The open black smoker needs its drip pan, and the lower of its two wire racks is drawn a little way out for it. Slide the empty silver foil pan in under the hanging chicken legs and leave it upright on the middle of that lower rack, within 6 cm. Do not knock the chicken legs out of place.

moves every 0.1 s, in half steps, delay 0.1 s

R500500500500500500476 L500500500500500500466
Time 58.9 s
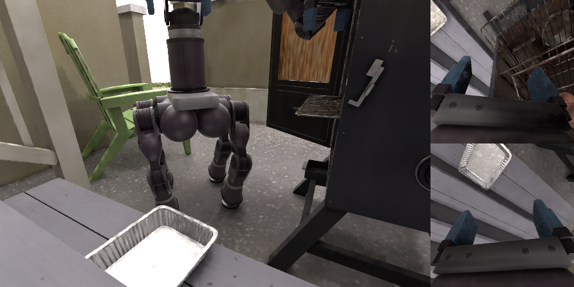C521 R481481365499600498596502527094e395441371 L576485417498600501596501528094e596470496

R491510502500504497500 L496508498500506497500e510492499
R478528505501508494500 L491522495501514494500e524478498
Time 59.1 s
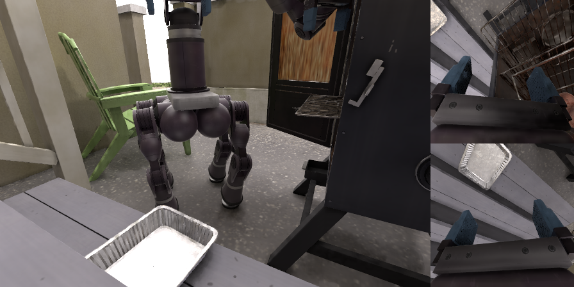C521 R481481365499600498596501527094e394441371 L575485417499600501596501527094e597469496

R464552507501514492500 L484538490499522490500e539464494
R455568506501518489500 L478552487498530488500e544456484
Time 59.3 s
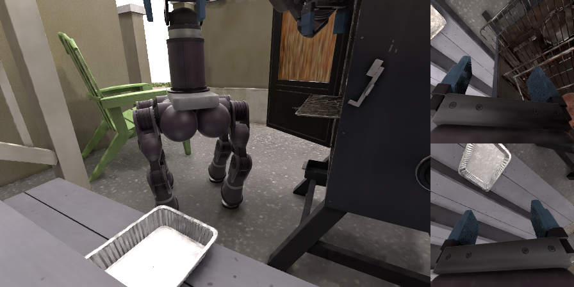C521 R477486366502600498598498522073e390443374 L574489416502600502598497520094e601466495

R450580508503520487500 L476558486498534488500e540456477
R445584509503522485500 L477556485498534488500e525472474
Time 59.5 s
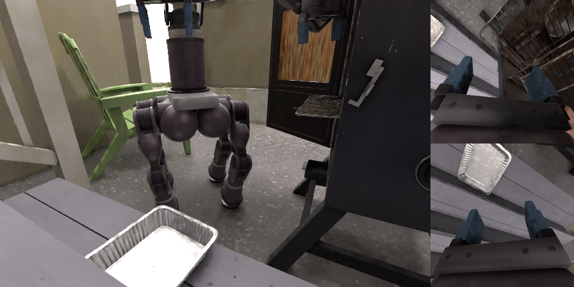C521 R472495367507600499599494515070e383447379 L571495415507600501599493508076e605461493

R443584513503522485500 L479552484497534487500
R443580516501522486500 L473550483497536487500
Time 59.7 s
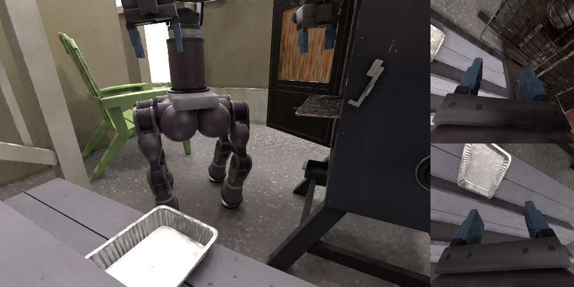C521 R466503368512599499599488507070e376450385 L569501413512599499599488496060e606460490

R445578512501522486500 L472548482497536487500
R445578509500522484500 L471544480496536485500
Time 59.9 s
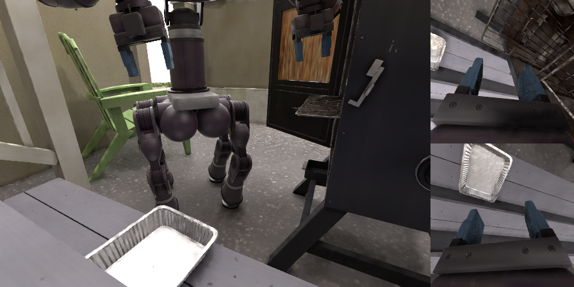C521 R460512370517599499599483499070e370452391 L566506412516599496597483483060e605461488

R442580509498522486500 L471540480494534487500
R442580512498522486500 L469534482494534487500
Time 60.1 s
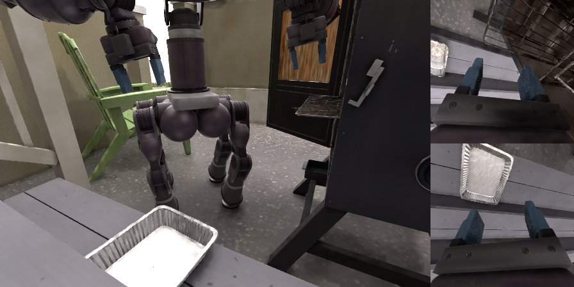C521 R454520371522597497597478491070e364454398 L563510410521598492593478471060e604463485

R444578511498522486500e458510556 L467526483494534487500
R444574508498522486500 L465522480493536488500
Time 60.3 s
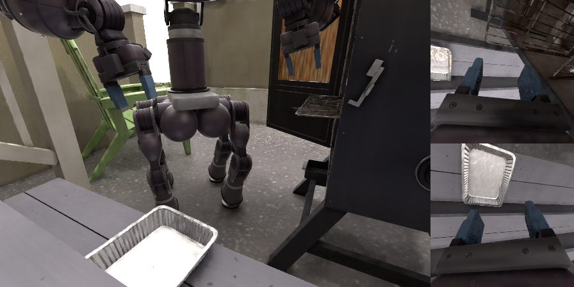C521 R448528372527596495595473484070e360456404 L560513408524596487588473461060e603464483

R444574505497522487500 L464516478491536489500e485514482
R443576506497522487500 L464512478491534489500e483516486
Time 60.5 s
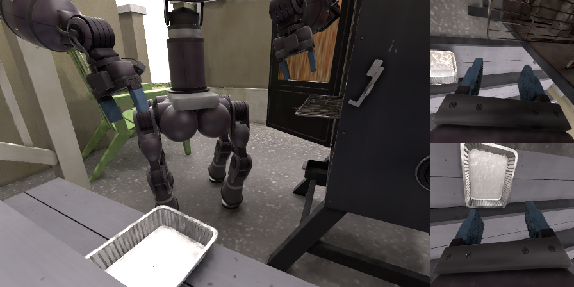C521 R442536373531595492592468476070e357457409 L556515406526595481581468450060e601465480

R443578506496522485500 L464506478489534491500
R443580506496522485500 L461502475489536491500
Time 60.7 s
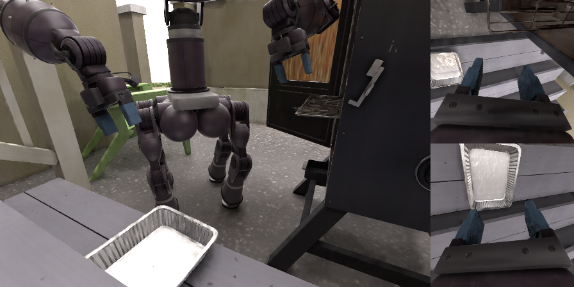C521 R436544373535593488588463470070e355458415 L552516403526593474573463442060e600466479

R444584511494522487500 L459498477489536491500
R442584509494522487500 L458494478489534491500
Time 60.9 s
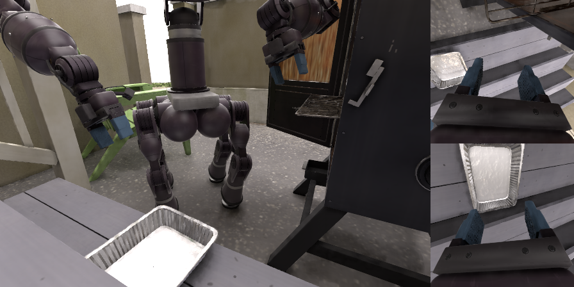C521 R431553374538591483583458464070e354461420 L548516401526591468563459435060e599466476

R442580509494520487500 L461492478488534492500
R444574508495520488500 L461492478489534493500
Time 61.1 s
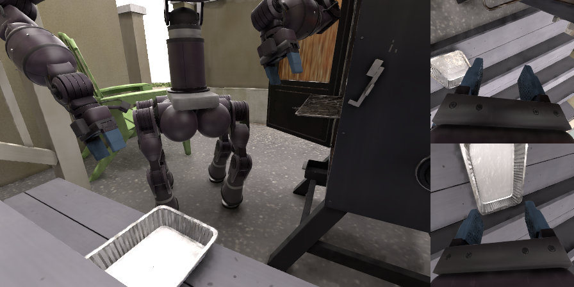C521 R424561375541589479578454459070e354463424 L544515399524589461554454429060e599466474

R454562507495518491500 L468494480491528495500
R470546507496512493500 L474494485493520495500
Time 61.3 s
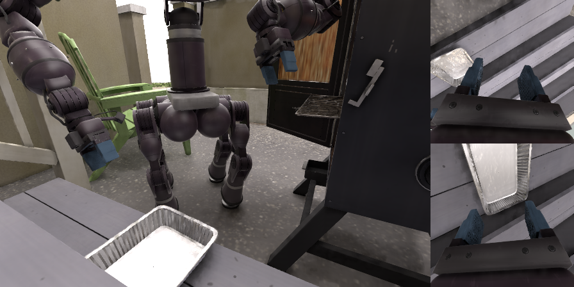C521 R419568376543587474574450454070e355465426 L540515397522587455545450426060e598466472

R483526504497508497500 L485496492496512498500
hold
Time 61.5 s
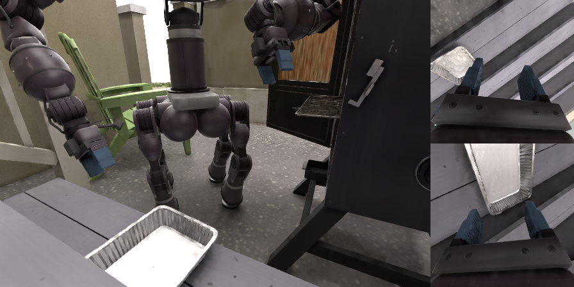C521 R417571377544586472571448453070e356466427 L538514396521586453541449424060e598466471

R500504503500500500500 L500500500500502500500
hold
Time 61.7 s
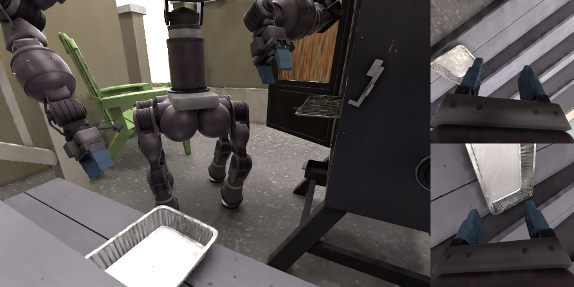C521 R417572377543586472571448453070e356466427 L538514396520586452540448424060e598466471

L500502500
R498500501
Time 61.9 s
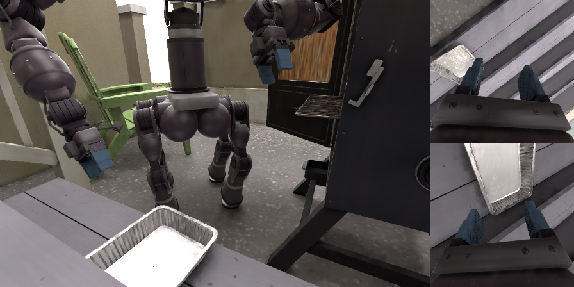C521 R417572377544586472571448453070e356466427 L538514396520586452540449424060e598466471

hold
R500502503 L500502500
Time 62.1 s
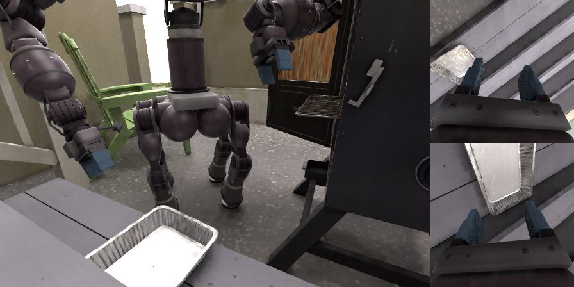C521 R417572377544586472571448453070e356466427 L538514396520586452540449424060e598466471

R502510509503500500500e498512507 L498512501e495518504
R500526513e497528513 L497528503503500500500e492542509
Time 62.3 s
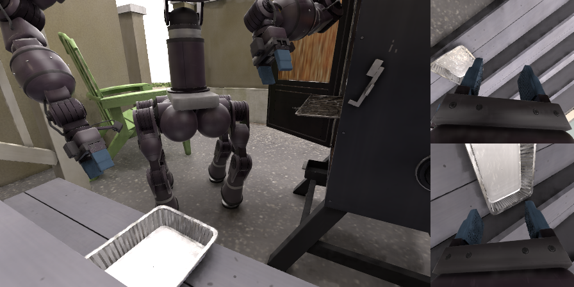C521 R417572378544586472571448452070e356467427 L538515396520586452540448424060e598467471

R497544513503500500500e497546518 L497546505e492564512
R498552507501500502500e498554517 L500552503503500500500e493570511
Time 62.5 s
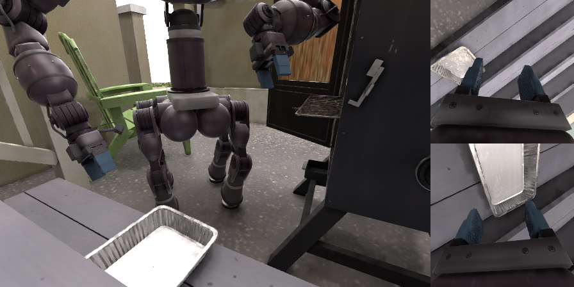C521 R417577379543586474571449452070e356471429 L538520396520586454540450423060e597473472

R498558507e503558513 L498560504e490574513
R498554504500500500500e503554510 L498556501e492570512
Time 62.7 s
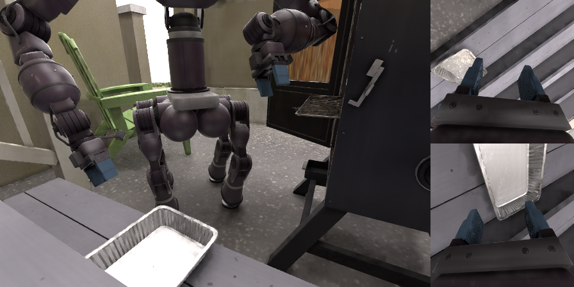C521 R417583380543587474572450451070e356478430 L538526397520587455540451423060e596481474

R500548503502500499500e501550510 L498548501500500500500e495564509
R500542500e499548508 L500540500e497560505
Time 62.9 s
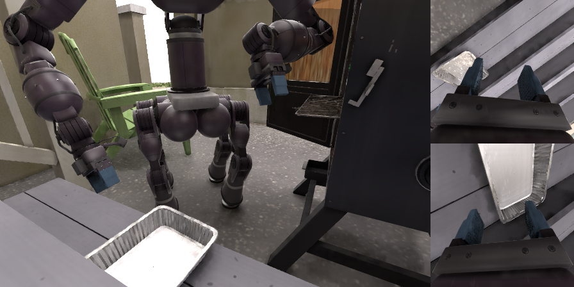C521 R416589381543587475572450451070e356483431 L537532397520587455540451423060e595488475

R500540500e499546508 L500540500e495560507
R499540498e499546508 L500542500e495558507
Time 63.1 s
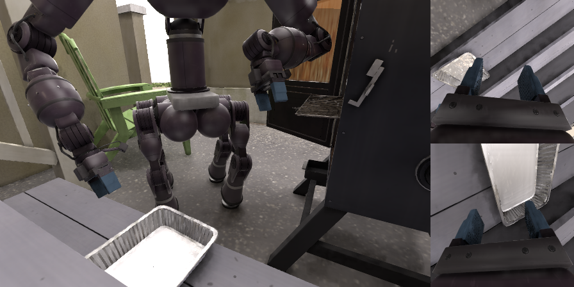C521 R416593381543587475572451451070e356488431 L537536397519587455540451422060e595494475

R500538497e501544507 L502538499e495556507
R502538496e501544507 L502536499e494556508
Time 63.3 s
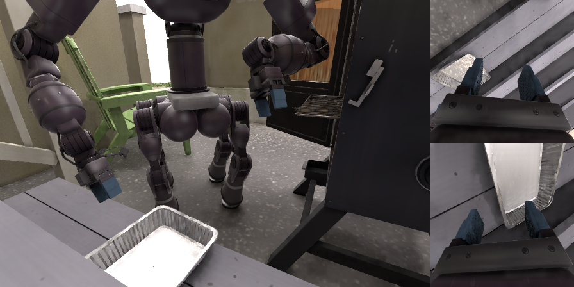C521 R416597381543587475572451451070e356492432 L537540397519587455540451422060e594500476

R502538496497502500500e502544506 L500536497e492556509
R502538493e504544505 L500538497497500500500e489556509
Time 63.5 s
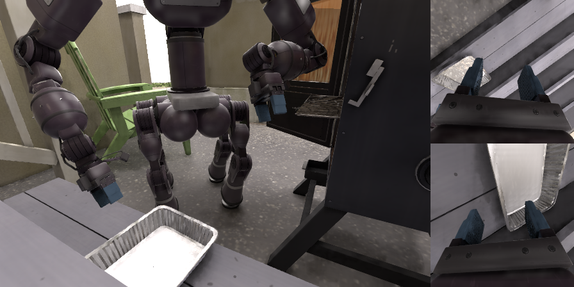C521 R416601381543587475572450451070e356497433 L537544397519587455540451422060e594506477

R502538490497500500500e505544506 L501536494e486554512
R505534488e505544506 L501532494497500500500e483554514
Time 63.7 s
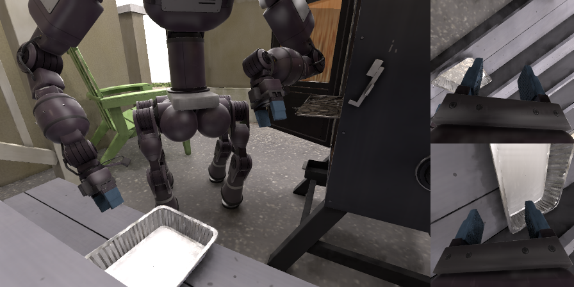C521 R417605380543587474572450451070e357501433 L538548397519587454540450423060e592511478

R504526489496500498500e502540512 L502524493496500498500e482552513
R504512489e502526512 L503512495e483538514
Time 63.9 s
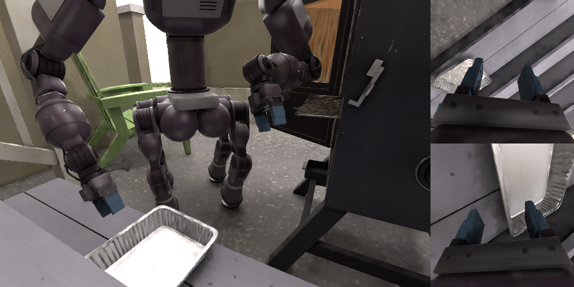C521 R417608379543586473571449452070e357506434 L538551396520586453540449424060e591517480

R501502492e502512509 L503502495e485516510
Le492502506
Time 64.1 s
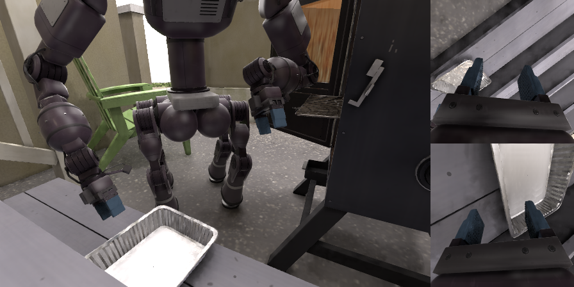C521 R417608377544586472571448452070e357507435 L538551395520586452540448424060e589519481

R500502503
hold
